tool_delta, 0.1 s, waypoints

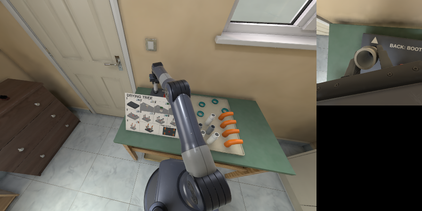R -22 596 752, -8 90 43, 98 0 19, 37. Base. Head 10 51. Camera 769, 0 77 63, 100 0 0

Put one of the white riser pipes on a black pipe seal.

R490500522500500500491 B500501500 E496499
